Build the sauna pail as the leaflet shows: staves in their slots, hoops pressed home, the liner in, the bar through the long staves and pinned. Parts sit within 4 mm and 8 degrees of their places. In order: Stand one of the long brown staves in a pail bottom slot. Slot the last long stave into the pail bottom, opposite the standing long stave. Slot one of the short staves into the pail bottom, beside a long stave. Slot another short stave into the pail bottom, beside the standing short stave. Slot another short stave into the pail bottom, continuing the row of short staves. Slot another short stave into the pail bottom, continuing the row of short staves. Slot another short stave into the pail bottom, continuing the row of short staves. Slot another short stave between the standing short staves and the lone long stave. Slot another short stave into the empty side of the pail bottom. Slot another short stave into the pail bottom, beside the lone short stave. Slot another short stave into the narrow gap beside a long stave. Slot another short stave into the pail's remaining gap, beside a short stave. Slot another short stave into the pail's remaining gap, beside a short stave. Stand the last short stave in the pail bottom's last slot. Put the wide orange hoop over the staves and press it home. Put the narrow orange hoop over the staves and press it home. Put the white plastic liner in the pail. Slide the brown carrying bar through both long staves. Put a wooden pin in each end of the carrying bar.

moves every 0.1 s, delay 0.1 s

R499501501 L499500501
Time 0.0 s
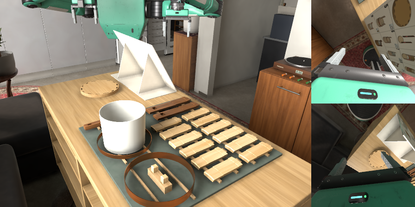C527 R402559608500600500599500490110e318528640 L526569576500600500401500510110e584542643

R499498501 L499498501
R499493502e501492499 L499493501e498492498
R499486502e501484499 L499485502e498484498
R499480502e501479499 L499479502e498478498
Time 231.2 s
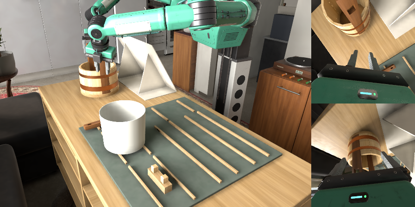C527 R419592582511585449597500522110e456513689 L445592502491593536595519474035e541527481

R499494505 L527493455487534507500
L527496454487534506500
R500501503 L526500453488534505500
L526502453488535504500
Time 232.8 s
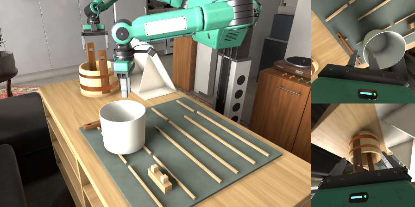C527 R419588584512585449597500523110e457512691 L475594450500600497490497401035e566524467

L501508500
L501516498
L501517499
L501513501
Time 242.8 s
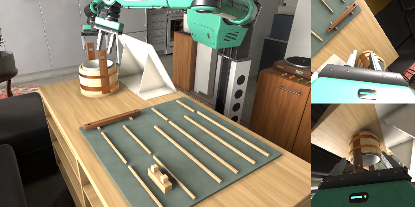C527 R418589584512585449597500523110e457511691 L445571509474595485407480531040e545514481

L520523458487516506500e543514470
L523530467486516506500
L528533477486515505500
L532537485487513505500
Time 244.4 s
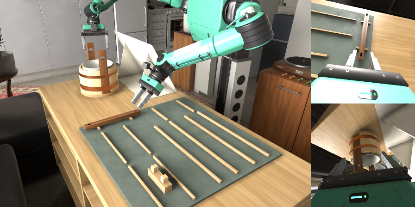C527 R419588584512585449597500523110e457512691 L479621481441571461445500584040e580538461

hold
hold
L502506499
L503512497500501500500
L503514499
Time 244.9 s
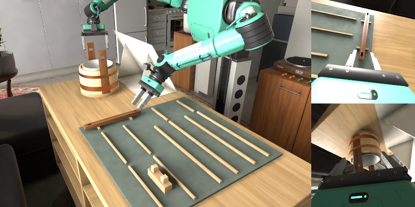C527 R419588584512585449597500523110e457512691 L480623480441571461445500584040e580538461

L502513501
L501512502
L500509501
L500505500
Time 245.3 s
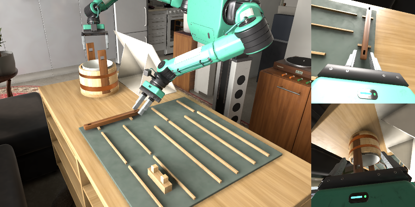C527 R419588584512585449597500523110e457512691 L480628480441571462446500584040e580541461

L501502501
hold
L501500502500500500460
hold
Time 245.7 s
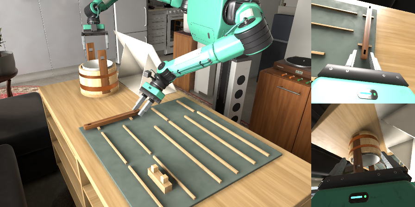C527 R419588584512585449597500523110e457512691 L481629479441571462446500584040e580542461

hold
hold
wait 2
R500497499500498501500 L499488501
R498494495501495503500 L499475501e511487497
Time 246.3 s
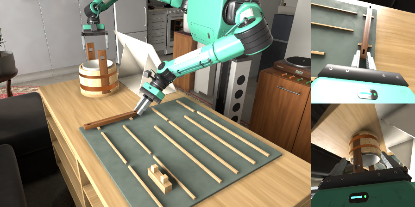C527 R419588584512585449597500523110e457512691 L481629479441571462446500584019e580542461

R496489494502489506500e499495480 L500464501e515481496
R493484494503484509500e498490471 L501458502e518481497
R491482494504481510500 L501455501502498501500e522482496
R490480493505480510500 L500454499504496502500e524484496
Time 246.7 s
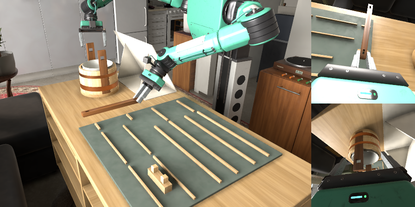C527 R417584581512588454592507538110e457510686 L480615479441571462446500584019e584534460

R491482493505479510500 L500454497509493504500e526486497
R492481492504479510500 L500454494515488506500
R493483492504479509500 L502458492522482509500
R494485491505478508500 L503464491527478510500
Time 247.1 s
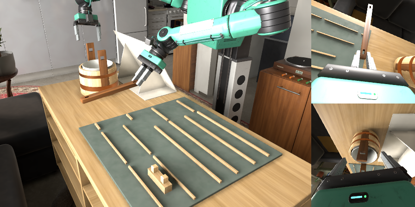C527 R412574577511593464571518568110e457507677 L481592477441573466435481573019e591527459

R496488490505478507500 L503473489530475510500
R498490489505478507500 L502479487531474509500
R501493489505478507500 L502482486531474508500e522503499
R503495489504477506500 L503482487530474506500
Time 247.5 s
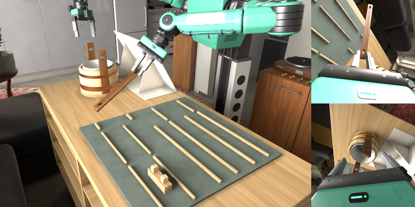C527 R410569571511596476542518589110e457506666 L482581471441578479420446527019e601527459

R505497489504477505500 L503482487530473505500
R508500489505477505500 L503483487530473504500
R512504488505477504500 L503483487530473503500
R515507487505477503500 L503483488530473501500
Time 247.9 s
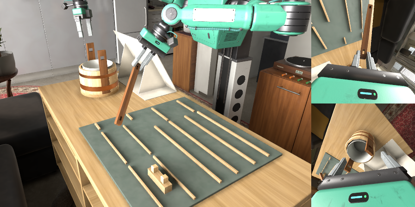C527 R413568565510599486507513599110e458506656 L483573464441580491426442466019e606527458

R516508486505477503500 L503482489530472500500
R516508486504477502500 L502481489530472498500e505499500
R516508486505478501500 L502482490529472497500e501498500
R516509486505479501500 L501483493529472496500e499499500
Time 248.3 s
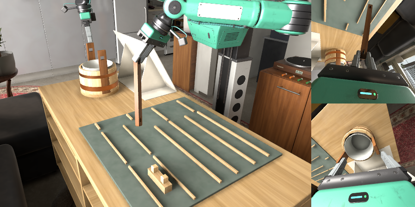C527 R419571559510599496475506597110e460508646 L484566459442582503447465422019e607526459

R515514487504482500500 L500487495529472495500e497500500
R512516490502487500500 L500490497528472493500e495500500
R508516494501493500500 L499495500528472491500e493500500
R505515497 L498498503528471490500e494501500
